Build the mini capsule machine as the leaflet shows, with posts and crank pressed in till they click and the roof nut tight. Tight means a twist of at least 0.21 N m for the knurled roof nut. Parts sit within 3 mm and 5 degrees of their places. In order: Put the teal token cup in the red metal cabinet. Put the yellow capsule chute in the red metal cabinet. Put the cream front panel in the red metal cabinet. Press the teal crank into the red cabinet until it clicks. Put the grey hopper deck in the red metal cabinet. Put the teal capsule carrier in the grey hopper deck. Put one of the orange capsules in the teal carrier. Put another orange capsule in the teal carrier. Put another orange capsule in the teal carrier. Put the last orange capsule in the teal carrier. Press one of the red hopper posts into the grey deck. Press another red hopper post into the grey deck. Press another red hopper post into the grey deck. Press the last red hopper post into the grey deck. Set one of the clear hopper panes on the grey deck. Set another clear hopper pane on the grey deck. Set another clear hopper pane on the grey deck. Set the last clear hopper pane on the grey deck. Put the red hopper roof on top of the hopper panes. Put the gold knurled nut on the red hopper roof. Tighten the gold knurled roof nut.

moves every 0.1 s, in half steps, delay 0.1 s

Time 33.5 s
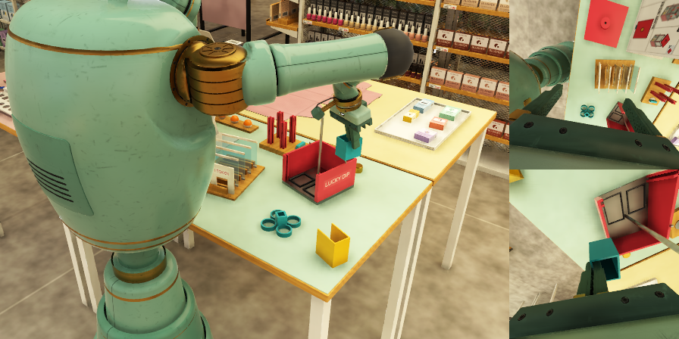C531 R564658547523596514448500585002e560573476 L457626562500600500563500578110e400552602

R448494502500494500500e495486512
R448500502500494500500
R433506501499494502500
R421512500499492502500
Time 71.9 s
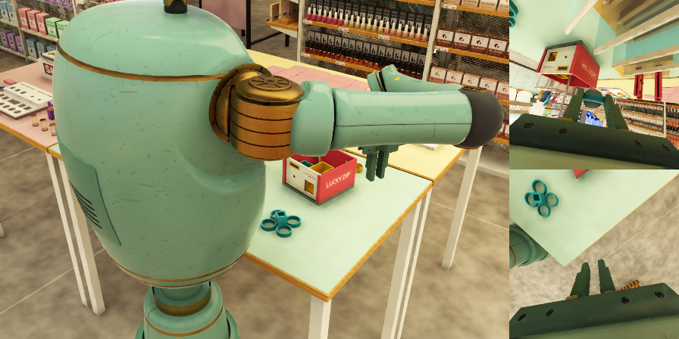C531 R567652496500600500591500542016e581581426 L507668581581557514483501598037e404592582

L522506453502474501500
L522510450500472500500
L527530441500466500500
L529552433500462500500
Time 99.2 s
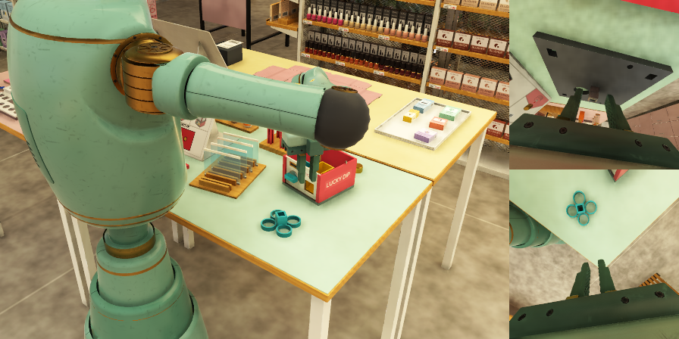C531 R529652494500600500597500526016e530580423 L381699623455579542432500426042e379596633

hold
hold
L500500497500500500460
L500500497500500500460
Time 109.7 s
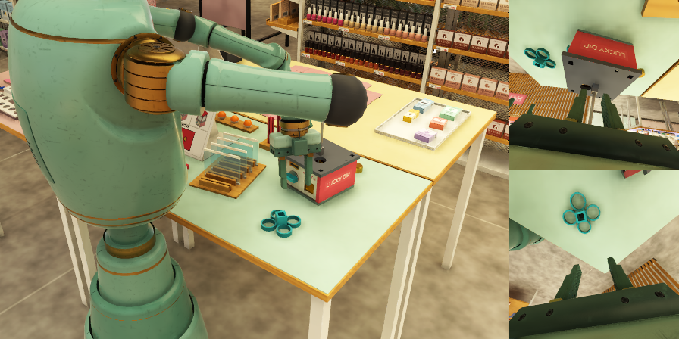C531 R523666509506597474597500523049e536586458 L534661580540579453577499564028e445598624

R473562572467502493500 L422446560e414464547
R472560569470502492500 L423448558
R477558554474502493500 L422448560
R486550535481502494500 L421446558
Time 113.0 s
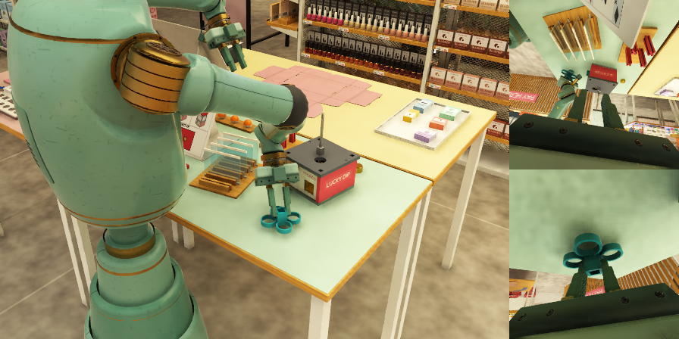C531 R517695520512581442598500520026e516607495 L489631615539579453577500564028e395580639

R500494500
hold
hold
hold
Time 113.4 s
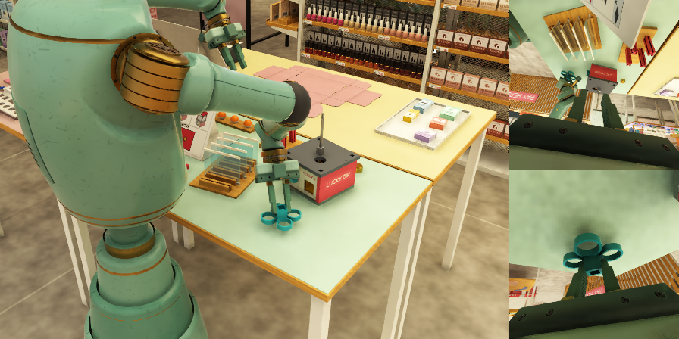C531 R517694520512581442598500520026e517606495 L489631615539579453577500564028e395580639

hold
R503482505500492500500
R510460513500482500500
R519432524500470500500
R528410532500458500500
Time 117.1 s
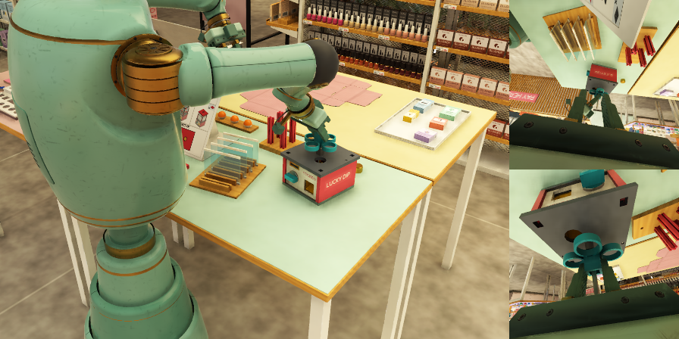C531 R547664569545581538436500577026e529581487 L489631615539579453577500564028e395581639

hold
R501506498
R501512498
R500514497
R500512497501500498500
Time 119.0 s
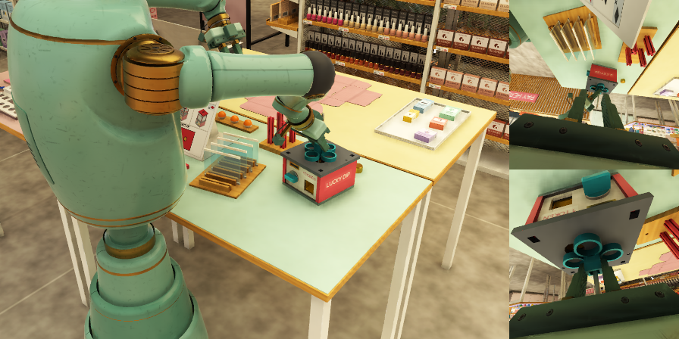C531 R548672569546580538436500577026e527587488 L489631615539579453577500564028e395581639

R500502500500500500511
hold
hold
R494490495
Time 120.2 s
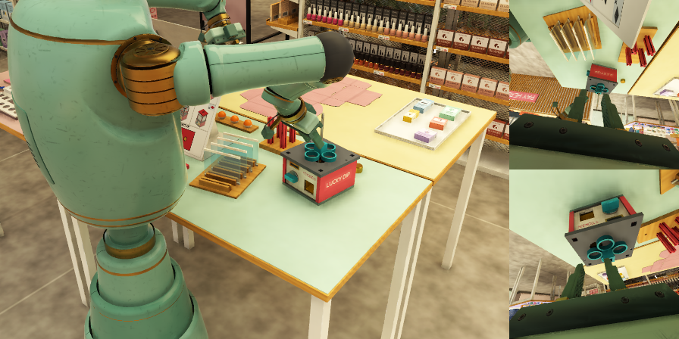C531 R541659550546582534441500581037e533573475 L489631615539579453577500564028e395581639

R519484445483552535500
R522486453484556539500
R522484459489556541500
R521484463494554540500
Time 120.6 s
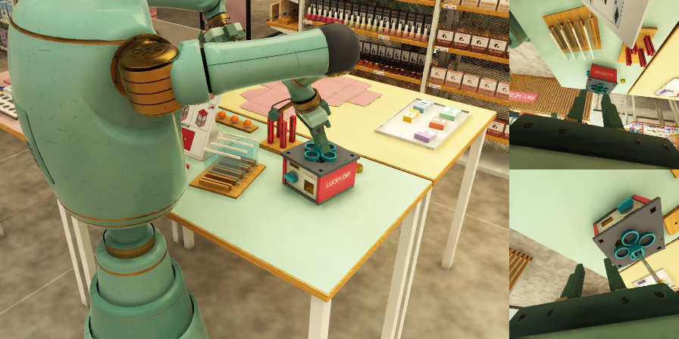C531 R544655538531595509474500597037e535569470 L489631615539579453577500564028e395581639

R520486467499552538500
R517488475501542533500
R510492485501528520500
R506496490501516511500
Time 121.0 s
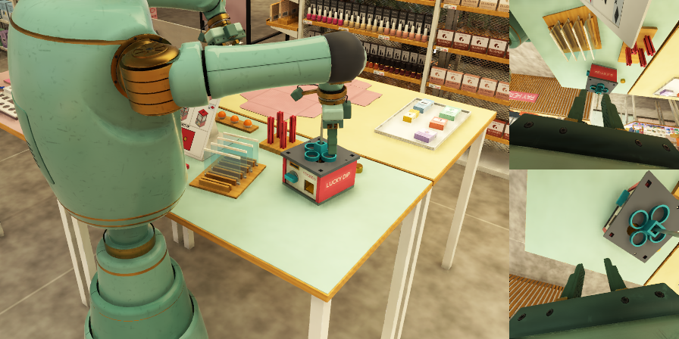C531 R549652531505600500511500599037e536571465 L489631615539579453577500564028e395581639

R501498496
hold
hold
hold
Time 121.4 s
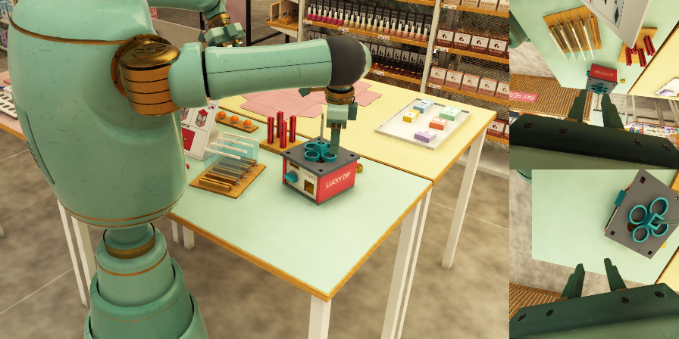C531 R549652530500600500518500598037e536571463 L489631615539579453577500564028e395581639

B499501497
B498504487
B496507472
B493511458
B492514447
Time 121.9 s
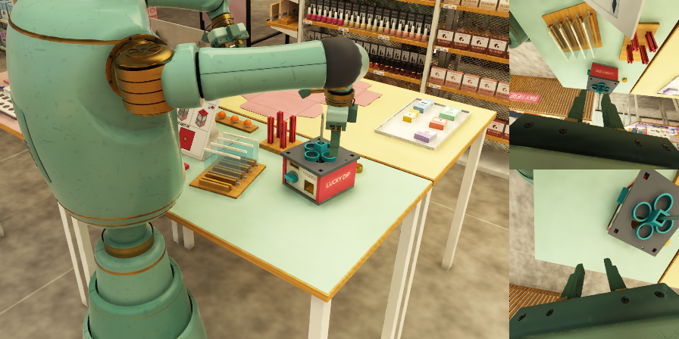C531 R549652525500600500523500597037e532571460 L492631613537579451580500560028e400581641

B491517438
B489519430
B489519427
B489519427
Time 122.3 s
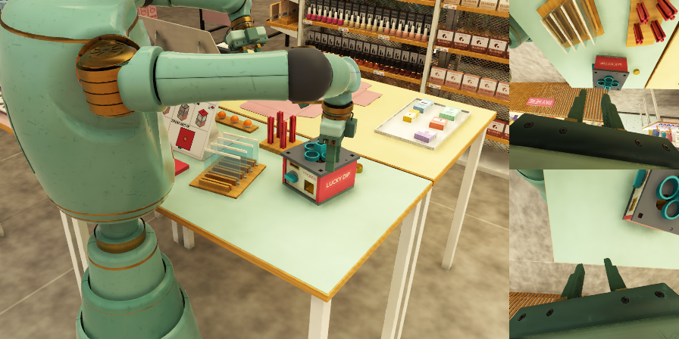C531 R544652507500600500540500592037e516571445 L504631603527579445589500545028e419581647

B489519430
B491517438
B492514446
B493511459
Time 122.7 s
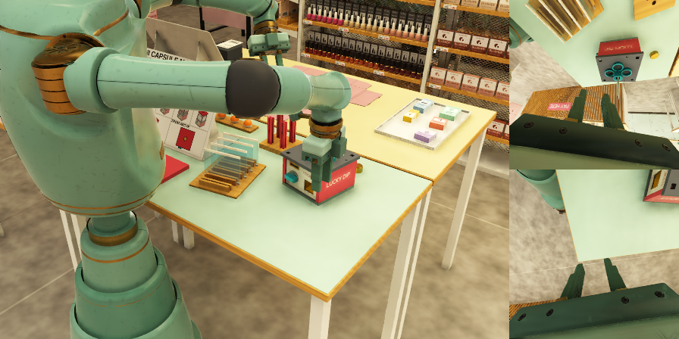C531 R535652486500600500558500581037e495571432 L516631589515579441597500525028e441581650

B495507472
B498503486
hold
hold
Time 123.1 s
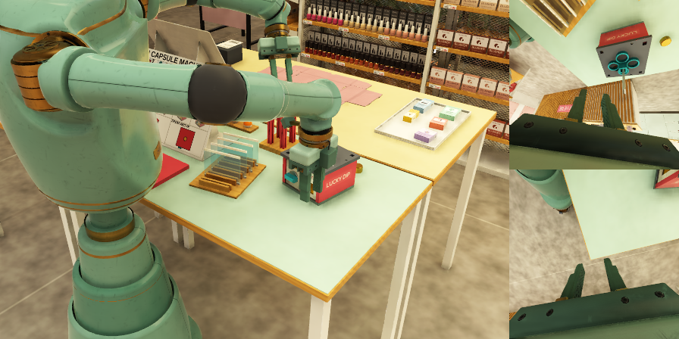C531 R530652478500600500565500576037e485571427 L520631582510579440599500516028e451581650

hold
hold
hold
hold
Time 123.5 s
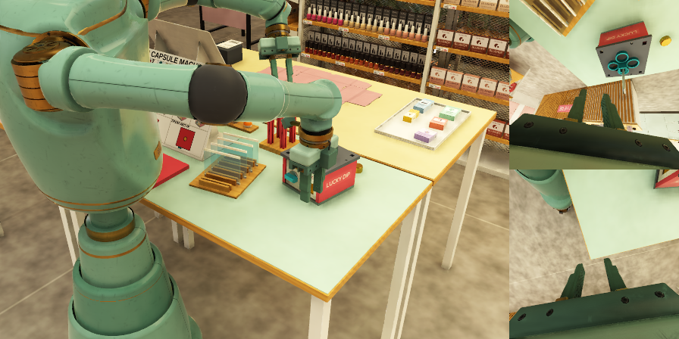C531 R530652478500600500565500576037e485571428 L520631582510579440599500516028e451581650

L495506512503498500523
L491516529507498501500
L483534554511496502500
L476550574517494504500
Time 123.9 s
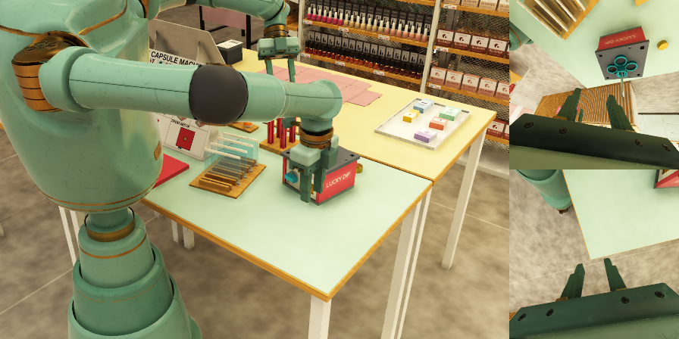C531 R530652478500600500565500576037e485571428 L519632585510581442598500518051e450581651

L471558589520492504500
L469560594520492504500
L469562594522492505500
L472562594522492505500
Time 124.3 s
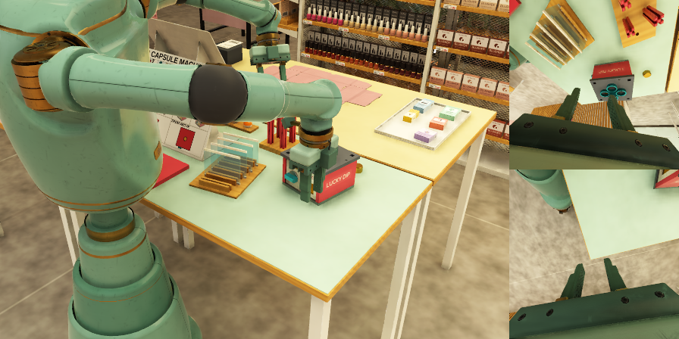C531 R530652478500600500565500576037e485571428 L513644603511588453597500523051e441580654

L472560594522492505500
L469560594523492507500
L469560594523492507500
L471560591522492505500
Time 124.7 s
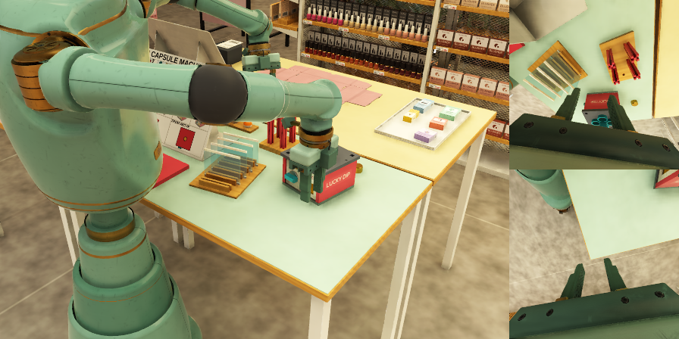C531 R530652478500600500565500576037e485571428 L507658624509595469596501529051e436580655

L471560591522492505500
L469558592522492505500
L467558593522492508500
L469558592522492508500
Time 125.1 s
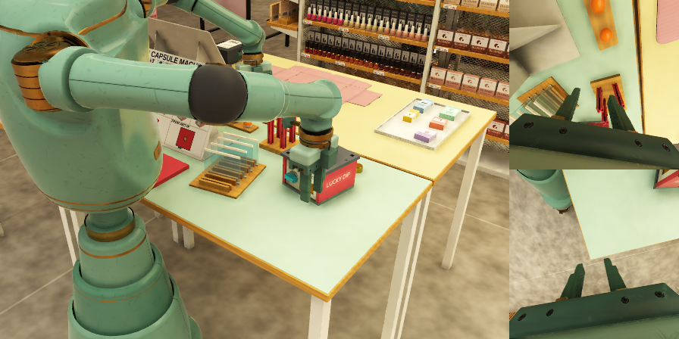C531 R530652478500600500565500576037e485571428 L500671644506599484594500534051e434581655

L474560583519492506500
L477558567516494506500
L487544539510496503500
L497528513
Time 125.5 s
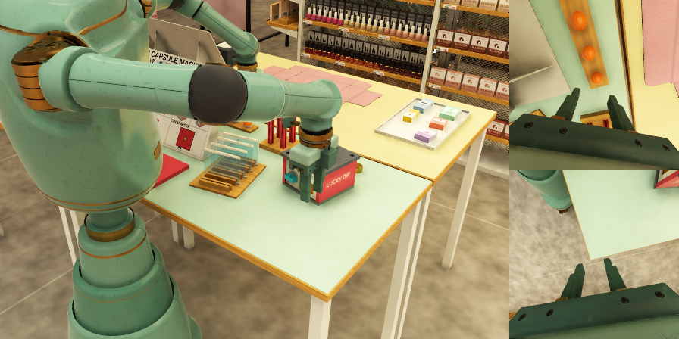C531 R530652478500600500565500576037e485571428 L494684662500600498592501539051e437585654

L499518502
L500510500
hold
hold
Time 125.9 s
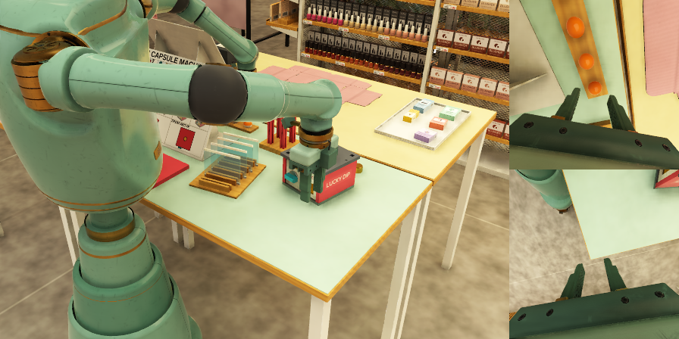C531 R530652478500600500565500576037e485571428 L494689664500600500592500540051e439587653

hold
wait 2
L500498497
hold
hold
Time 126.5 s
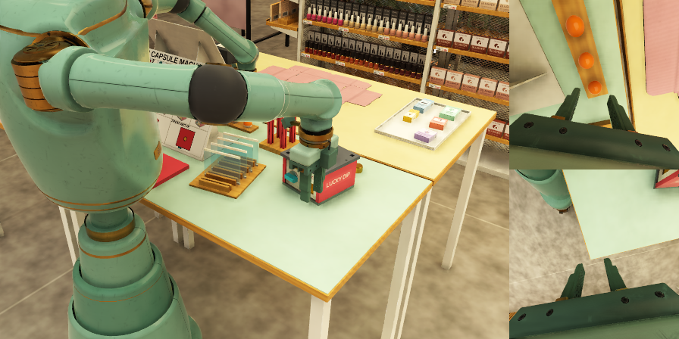C531 R530652478500600500565500576037e485571428 L494689663500600500592500540051e439587653

hold
L501512498e514502496
L503526497
L504536498
L500542500
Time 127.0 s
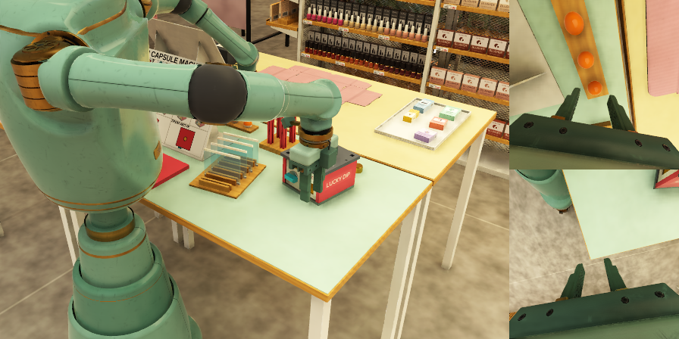C531 R530652478500600500565500576037e485571428 L494692663500600500592500540051e442588652

L500536500
L500526500
L498512499
hold
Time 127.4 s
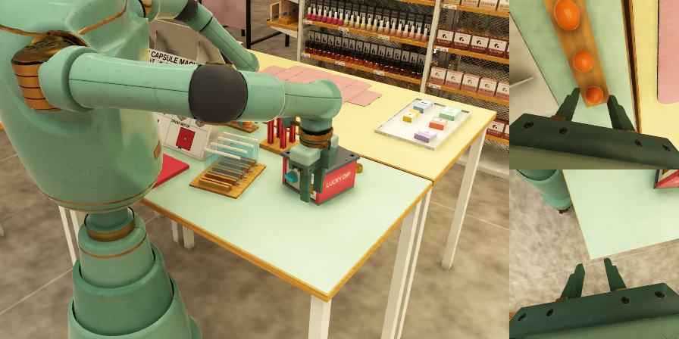C531 R530652478500600500565500576037e485571428 L494700663500600499592500540051e445593650

hold
L500500500502500501494
hold
L500498500500500500494
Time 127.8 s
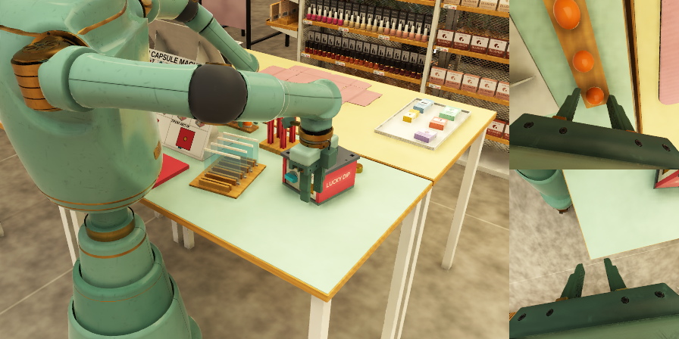C531 R530652478500600500565500576037e485571428 L494700663500600500592500540045e446593650

hold
L500500500500500500494
L500500500
L498500499500500500494
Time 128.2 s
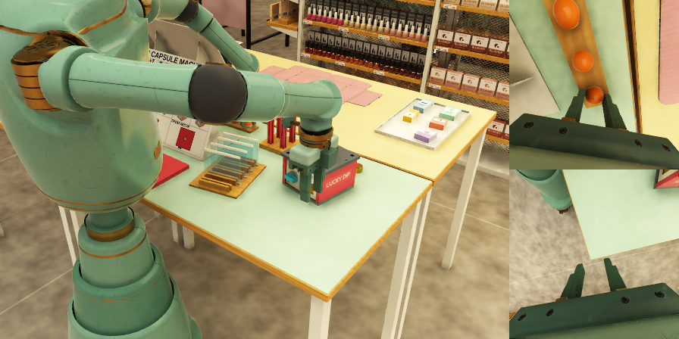C531 R530652478500600500565500576037e485571428 L495700663499600500592501540033e446593650

hold
L499498502500500500494
hold
L500496500500500500494
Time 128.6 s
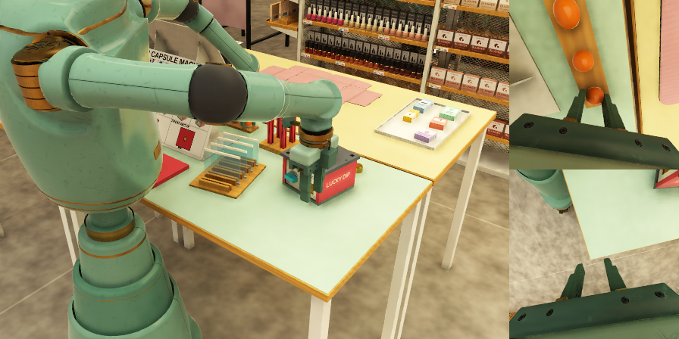C531 R530652478500600500565500576037e485571428 L494700663499600500592501540030e446593650

L500488500
L500476500
L500470500
L500472500
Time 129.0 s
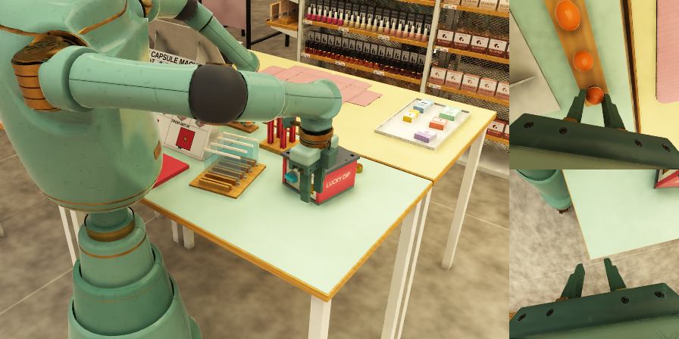C531 R530652478500600500565500576037e485571428 L495698663499600500592501540030e445592651

L498482499
hold
hold
hold
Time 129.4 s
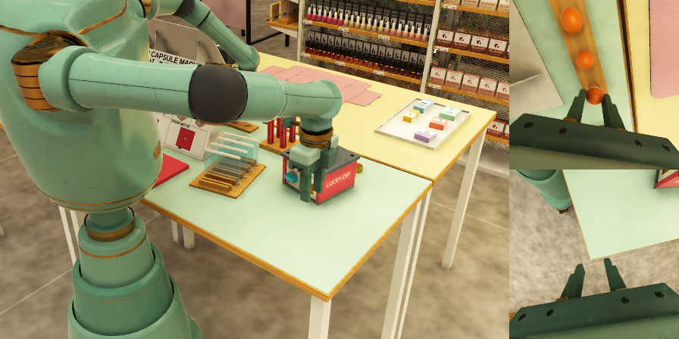C531 R530652478500600500565500576037e485571428 L495694663499600500592501540030e443590652

L502490491
L507480480501498498500
L515462458500496500500
L521448436500496500500
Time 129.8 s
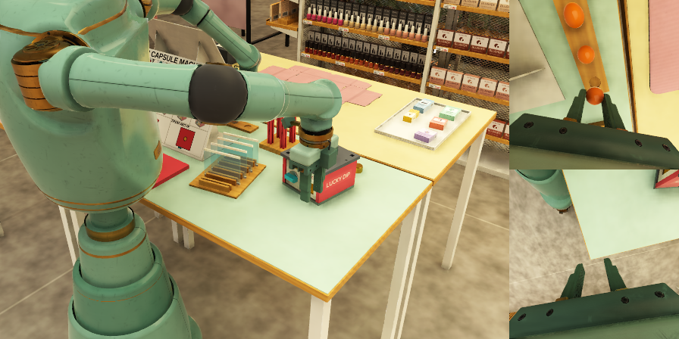C531 R530652478500600500565500576037e485571428 L496691660500600501591500541030e442588652

L527440426500496500500
L531436421499494502500
L531434418499494502500
L531432415500494500500
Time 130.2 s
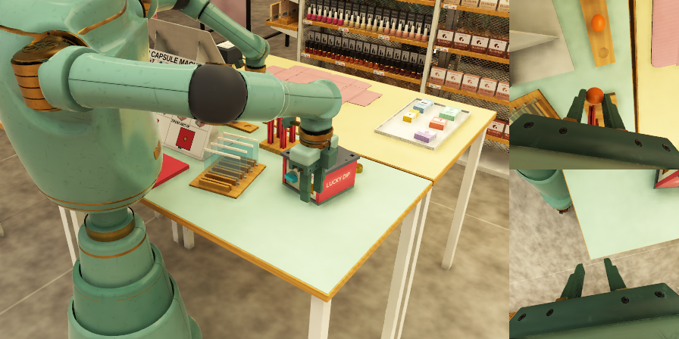C531 R530652478500600500565500576037e485571428 L502677644500600500590500544030e441585653

L528434419499494502500
L528434419499494502500
L529436417499494502500
L531440415499494502500e546492484
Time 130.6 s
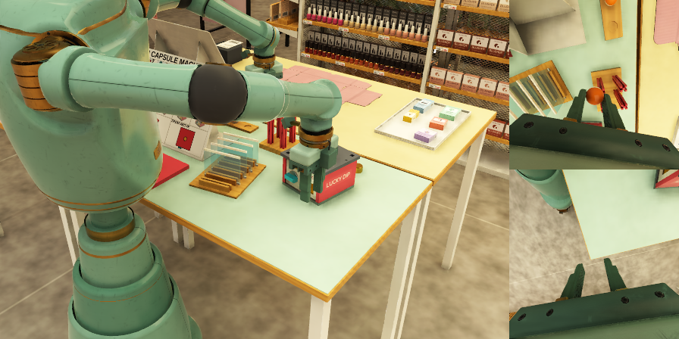C531 R530652478500600500565500576037e485571428 L508663626500600500587500549030e445583652

L533448412500494500500
L533458410500494500500
L534470405500494500500
L535480401500494500500
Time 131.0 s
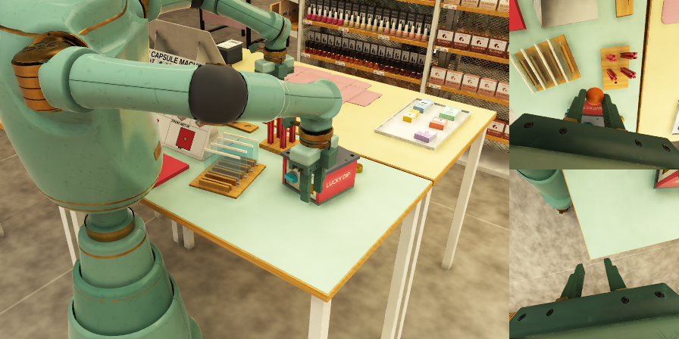C531 R530652478500600500565500576037e485571428 L516653607500600500585500553030e456582648

L537494402498494499500
L537502399498492499500
L537510399500492500500
L537514399500494500500
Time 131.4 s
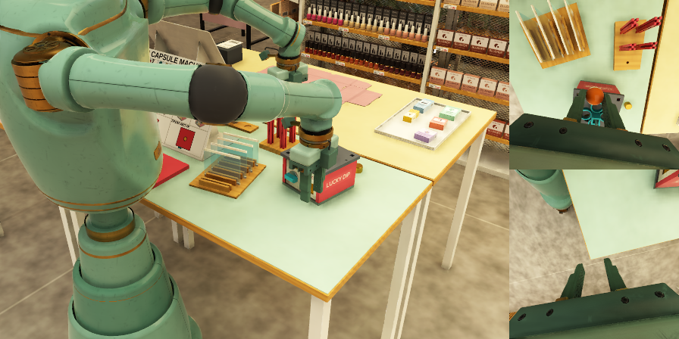C531 R530652478500600500565500576037e485571428 L524652585500600500582500557030e471584637

L538516401498494499500e562506424
L541516403498492499500
L550518411498492499500
L559524429500494497500
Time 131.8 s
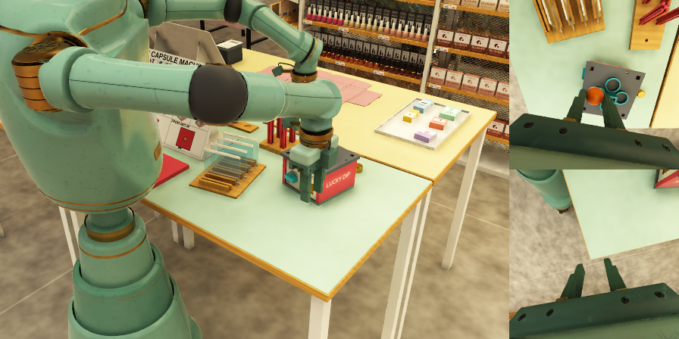C531 R530652478500600500565500576037e485572428 L533655564499600500579501562030e486585620

L564526463
L562526498500498497500
L560532523
L553538530
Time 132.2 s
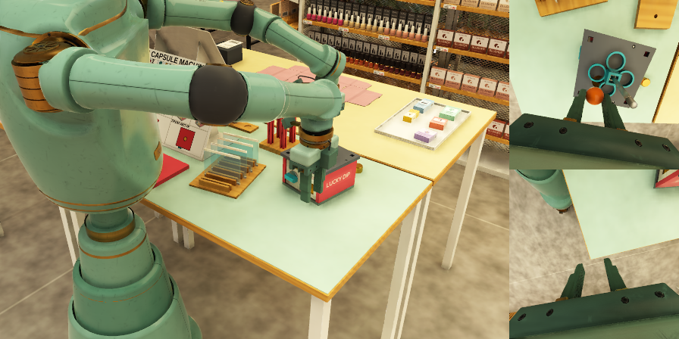C531 R530652478500600500565500576037e485572428 L546661558499600501577501564030e493590604

L533536523
L512526510
L503516505
L500510503
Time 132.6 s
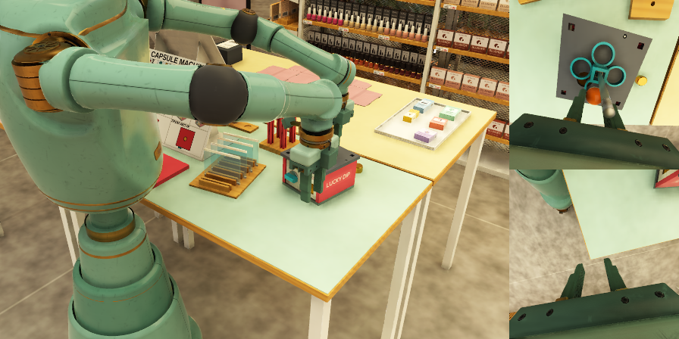C531 R530652478500600500565500576037e485572428 L552668561500600500577500564030e493594599

L500504503
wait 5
L499500502
hold
hold
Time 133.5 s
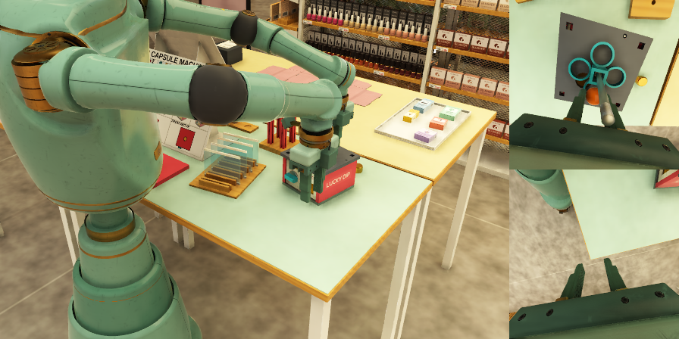C531 R530652478500600500565500576037e485572428 L552669562500600500577500564030e493595598

hold
L497504500
L497510500497500500500
L497514500
L497514500
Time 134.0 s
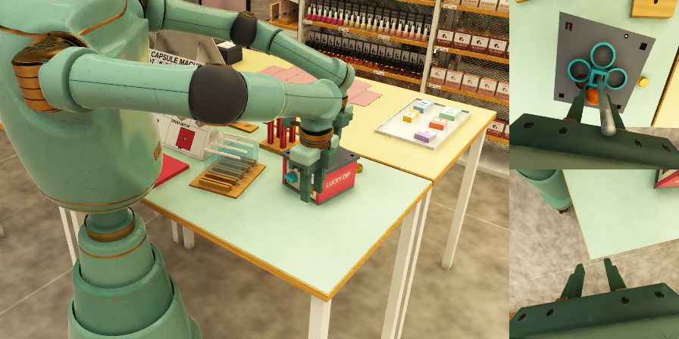C531 R530652478500600500565500576037e485572428 L552671562500600499577501564030e493596598

L497514500
L498512499500500500514
L498506499500500500504
L500500500500500500494
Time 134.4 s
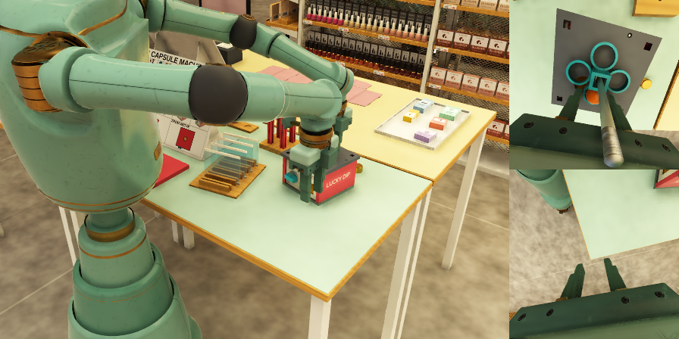C531 R530652478500600500565500576037e485572428 L552674562500600499577501564041e493598598

hold
L500500500500500500496
hold
hold
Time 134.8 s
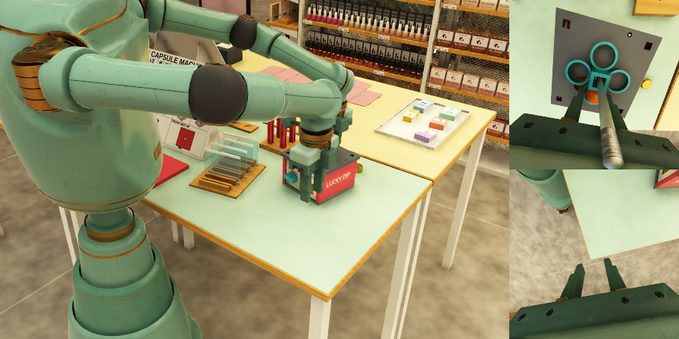C531 R530652478500600500565500576037e485572428 L552674562499600499577501564034e493598597

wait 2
L499478502
L499460502
L493452508
L486452519502502501500
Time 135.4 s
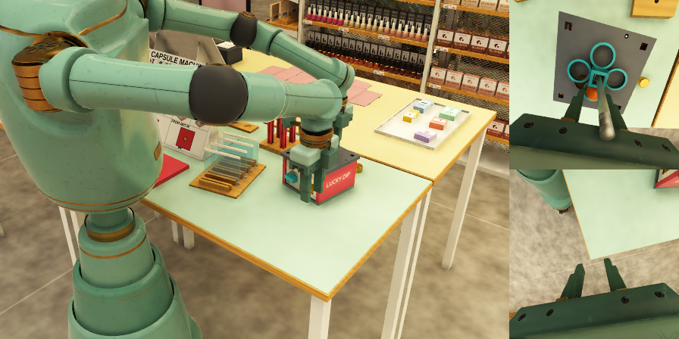C531 R530652478500600500565500576037e485572428 L552670562500600499577501564034e493596599

L469460548502504501500
L450472576503506503516
L440478594505508504500e455474596
L437480594505508504500
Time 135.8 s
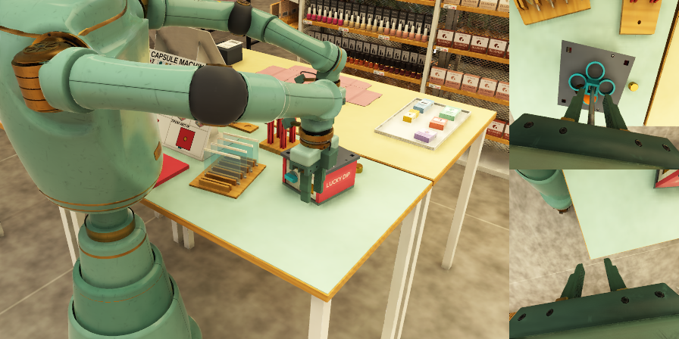C531 R530652478500600500565500576037e485572427 L546661571499600501579500562036e489591613

L437482594505508504500
L438484597503508505500
L439490595503508505500
L438498597505510504500
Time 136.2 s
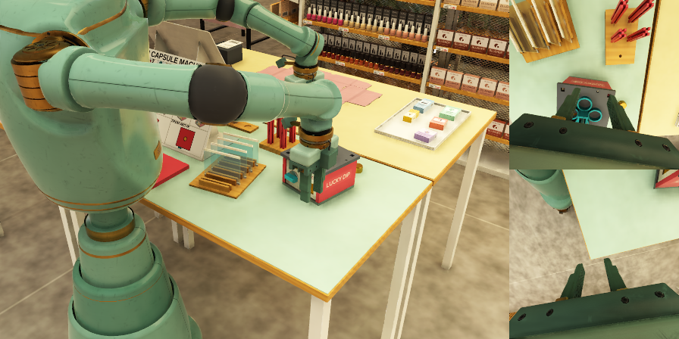C531 R530652478500600500565500576037e485571428 L533657592498600504582500557050e477586631

L438506597505510504500
L439514595505508504500
L437524594505508504500
L439532592505508504500
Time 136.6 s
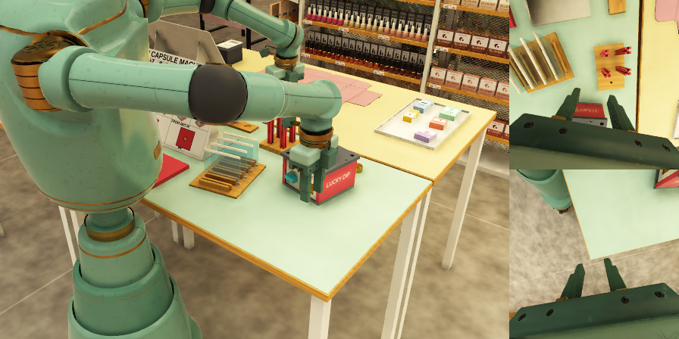C531 R530652478500600500565500576037e485571428 L520658612496600507586500551050e462585644

L441538589505508504500
L443540588504508501500
L443542591504508501500
L443540588504506501500
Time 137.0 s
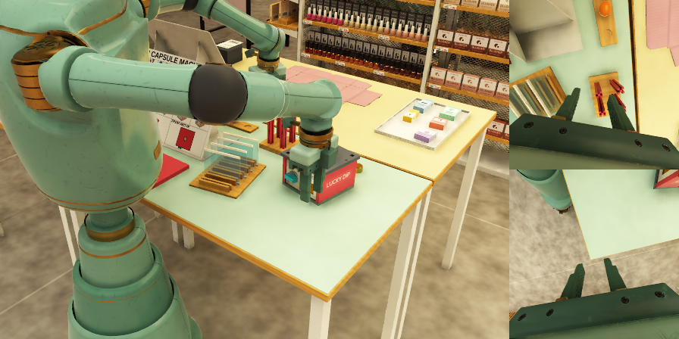C531 R530652478500600500565500576037e485571428 L507666632495599510589500546050e447584651

L444540589504506501500
L446538588503506503500
L444538589503506503500
L446538588
